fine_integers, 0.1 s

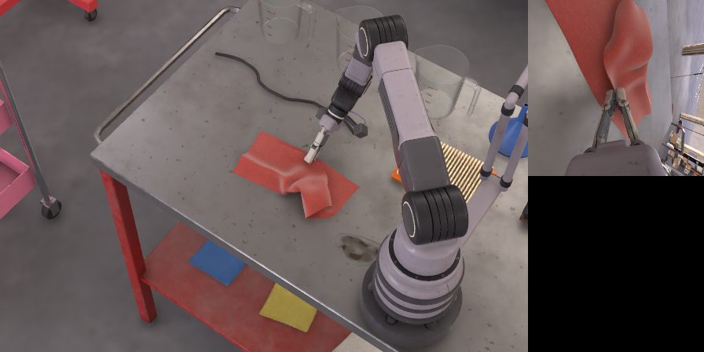R 365 -176 27, 8 69 -72, 10 71 70, 2. Camera -248 838 1656, 34 -46 -82, -81 -59 -1
36511,-17561,2668,1855,28730,11640,184

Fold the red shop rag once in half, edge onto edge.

36564,-17427,2820,1852,28724,11638,16
